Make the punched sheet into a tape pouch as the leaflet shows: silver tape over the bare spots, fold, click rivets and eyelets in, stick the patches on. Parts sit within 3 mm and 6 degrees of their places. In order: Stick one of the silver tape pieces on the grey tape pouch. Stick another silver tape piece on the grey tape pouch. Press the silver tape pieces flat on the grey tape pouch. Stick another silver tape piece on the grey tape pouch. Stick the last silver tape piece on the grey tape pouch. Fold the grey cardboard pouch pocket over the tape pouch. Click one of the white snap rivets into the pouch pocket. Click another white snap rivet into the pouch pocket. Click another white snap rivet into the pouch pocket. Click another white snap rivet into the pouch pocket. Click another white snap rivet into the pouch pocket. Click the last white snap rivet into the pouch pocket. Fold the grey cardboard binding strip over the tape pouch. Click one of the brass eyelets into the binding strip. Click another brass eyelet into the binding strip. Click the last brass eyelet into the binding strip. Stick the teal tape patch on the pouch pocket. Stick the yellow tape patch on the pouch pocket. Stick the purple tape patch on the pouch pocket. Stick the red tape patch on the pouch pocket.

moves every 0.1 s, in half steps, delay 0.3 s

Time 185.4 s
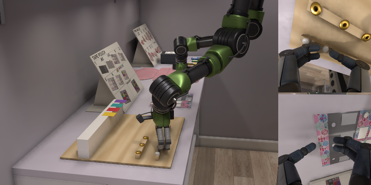C517 R550633696496598479481479404040t500471630i512528630m488528631e632554680 L513634524500600500489500599020t500519630i512482631m488482630e578551559

hold
Lt500495500i500505500m500505500
L504498502
Lt500495500i500505500
Lt500495500i500505500m500505500
Lt500495500i500505500
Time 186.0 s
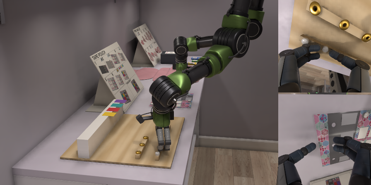C517 R550633696496598479481479404040t500471630i512528630m488528631e632554680 L513634524500600500489500599018t500518630i512483631m488483630e577551559

Lt500495500i500505500m500505501
Lt500500499i500500499m500505500
Lm500505500
Lt500497498i500502498m500500499
Lt500495498i500504499m500500499
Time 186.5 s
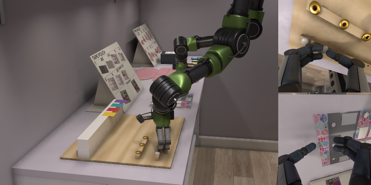C517 R550633696496598479481479404040t500471630i512528630m488528631e632554680 L513634524500600500489500599005t500511630i512488632m488490631e578551559

Lt500495498i500505499m500500499
Lm500501499
Li500506498
Li500506497m500501499
L502498500
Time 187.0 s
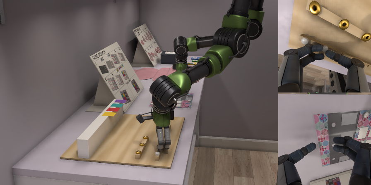C517 R550633696496598479481479404040t500471630i512528630m488528631e632554680 L513634524500600500489500599002t500510629i512488631m488493630e578551559

L502494500
L502482500
L502468504
L507446518500502500500
L517434541500504500500
L531442585500506500500
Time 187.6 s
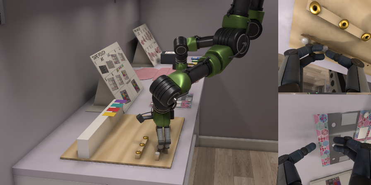C517 R550633696496598479481479404040t500471630i512528630m488528631e632554680 L513633524500600500489500599002t500510629i512488632m488494629e578551560

L546462629500510500500
L557484662500512500500
L561494672500512500500
L563500674502512500500
L563500674502512500500
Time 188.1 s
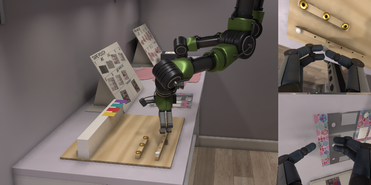C517 R550633696496598479480479404040t500471630i512528630m488528631e632554680 L517622536500600500492500600002t500510629i512488632m488494629e588554569

L563500672502512500500
L561500672502512500500
L561502672502512500500
L561502672504512500500
L561502672504512500500
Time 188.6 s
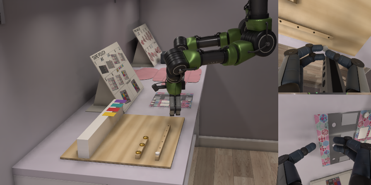C517 R550633696496598479481479404040t500471630i512528630m488528631e632554680 L529622574500600499501501600002t500510629i512488631m488494629e611554581

L561500672504512500500
L561500672504512500500
L561502672504512500500
L559506668504512500500
L557512660504510500500
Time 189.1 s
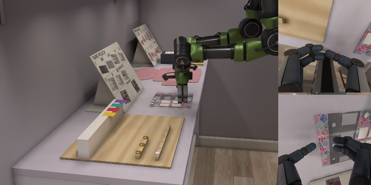C517 R550633696496598479481479404040t500471630i512528630m488528631e632554680 L542622611500600498510502599002t500510629i512488631m488494629e622552571

L546530628504508500500
L533546589504508500500
L518556549t500497499i500507496
L509550522
L504534506
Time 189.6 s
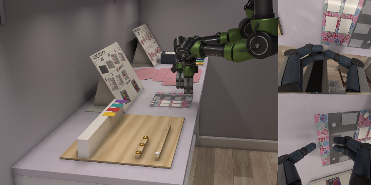C517 R550633696496598479481479404040t500471630i512528630m488528631e632554680 L554624646500600499518501598002t500510629i512488631m488494629e609554567

hold
hold
hold
hold
hold
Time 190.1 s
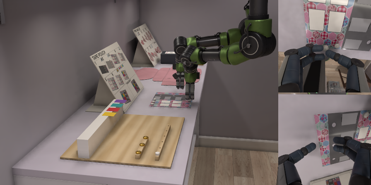C517 R550633696496598479481479404040t500471630i512528630m488528631e632554680 L556633652500600500521500598002t500511630i512489631m488494629e605555571

hold
L502512496
L502522496
L502528496
L502522498
L502516498
L502512498
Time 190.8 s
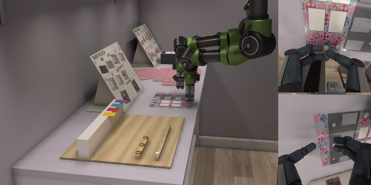C517 R550633696496598479481479404040t500471630i512528630m488528631e632554680 L556636652500600500521500598002t500511630i512489631m488494629e605555571

L502508498
L502506500
hold
hold
L502504498
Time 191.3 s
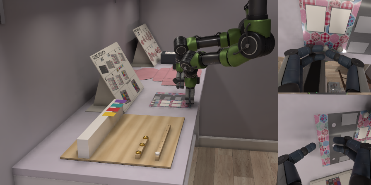C517 R550633696496598479481479404040t500471630i512528630m488528631e632554680 L556639652500600500521500598002t500511630i512489631m488494629e604555572

hold
hold
L502506498
L502508498
hold
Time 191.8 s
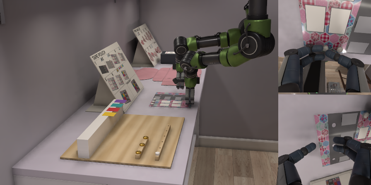C517 R550633696496598479481479404040t500471630i512528630m488528631e632554680 L556639652500600501521500598002t500510630i512488631m488494629e604555572

hold
hold
L500504498
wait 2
L500502498t500498499i500505498
Lt500499500i500502499
L500500498t500501500i500499500m500499500
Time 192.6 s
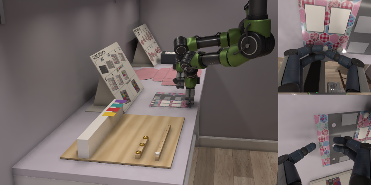C517 R550633696496598479481479404040t500471630i512528630m488528631e632554680 L556639652500600501521499598002t500510629i512488631m488494629e604555572

Lt500502500i500498500m500498500
L502496498t500504500i500496500m500496500
L502490498t500505500i500495500m500495500
L502478498t500509501i500495500m500491501
L502462496498500500500t500506501m500492502
